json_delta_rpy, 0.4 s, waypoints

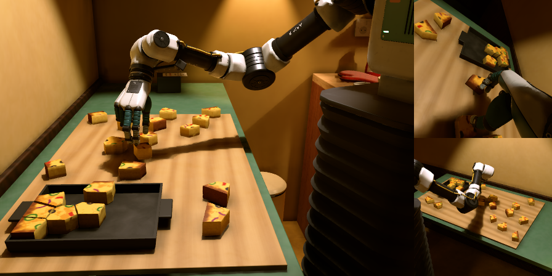R 480 -399 95, 0 0 -100, 64 77 0, 59, tips 15 10 124, 24 84 125, 7 83 125, -10 40 66, -22 39 60. Base. Camera 729 506 439, -41 -84 -36, -90 44 1

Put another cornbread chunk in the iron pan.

{"arm": {"position": {"x": 0.0, "y": 0.5, "z": -0.4}, "thumb": {"thumb_x": 0.1, "thumb_y": -0.2, "thumb_z": 0.0}, "index": {"index_x": 0.0, "index_y": 0.1, "index_z": 0.0}, "middle": {"middle_x": 0.0, "middle_y": 1.7, "middle_z": -0.2}, "ring": {"ring_x": 0.0, "ring_y": 0.0, "ring_z": 0.1}, "little": {"little_x": 0.2, "little_y": -0.1, "little_z": 0.0}}, "base": {"forward": -10.5, "left": 5.7, "turn_left": -12.8}}
